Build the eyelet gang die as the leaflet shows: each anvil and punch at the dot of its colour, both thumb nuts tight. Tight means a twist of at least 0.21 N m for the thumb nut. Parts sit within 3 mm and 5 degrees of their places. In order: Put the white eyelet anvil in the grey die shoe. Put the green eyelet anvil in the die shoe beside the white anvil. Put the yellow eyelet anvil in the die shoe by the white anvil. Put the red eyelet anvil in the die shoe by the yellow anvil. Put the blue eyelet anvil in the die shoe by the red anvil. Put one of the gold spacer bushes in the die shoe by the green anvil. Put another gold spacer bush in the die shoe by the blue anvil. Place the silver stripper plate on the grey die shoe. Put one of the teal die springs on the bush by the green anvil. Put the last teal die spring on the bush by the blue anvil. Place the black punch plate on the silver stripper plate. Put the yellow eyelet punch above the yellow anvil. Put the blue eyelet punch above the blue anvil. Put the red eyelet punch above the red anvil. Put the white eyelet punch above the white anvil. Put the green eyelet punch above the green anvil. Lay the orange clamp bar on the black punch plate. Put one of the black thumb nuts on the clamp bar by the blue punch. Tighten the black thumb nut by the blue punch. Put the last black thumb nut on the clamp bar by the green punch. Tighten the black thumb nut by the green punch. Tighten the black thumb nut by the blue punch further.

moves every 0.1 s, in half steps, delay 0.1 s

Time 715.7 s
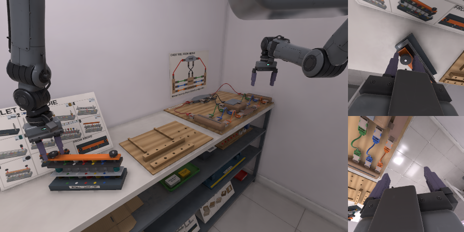C524 R623561491500600499600500493094e625521401 L387593376499600499568501574039e420453370

L500500500500474500500
hold
hold
hold
L500500500502500500495
hold
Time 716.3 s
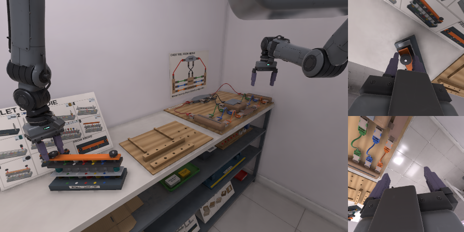C524 R623561491500600499600500493094e625521401 L388593376500600499554501584039e420453370

hold
L500500500498500500495
hold
L500500500500500500495
L500500500
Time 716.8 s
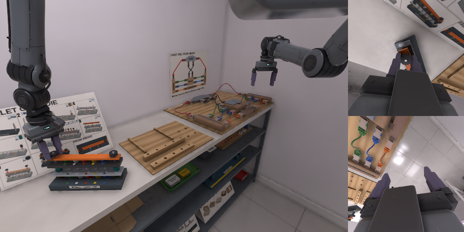C524 R623561491500600499600500493094e625521401 L387593376500600499554501584027e420453370

hold
hold
L500500500500500500495
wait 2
L500500500500544500500
L500500500500588500500
L500500500500602498500
L500500500500602498500
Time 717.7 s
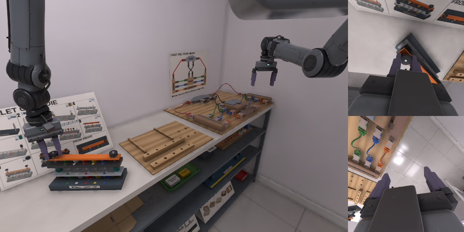C524 R623561491500600499600500493094e625521401 L387593376499600499584501554027e420453370

L500500500500602500500
L500500500500602500500
L500500500500602500500
L500500500500604500500
L500500500500604500500
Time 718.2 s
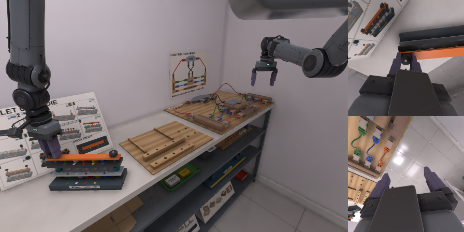C524 R623561491500600499600500493094e625521401 L387593376499600500592501461027e420454370

L500500500500602500500
L500500500500602500500
L500500500500604500500
L502500500500604500500
L502500500500602500500
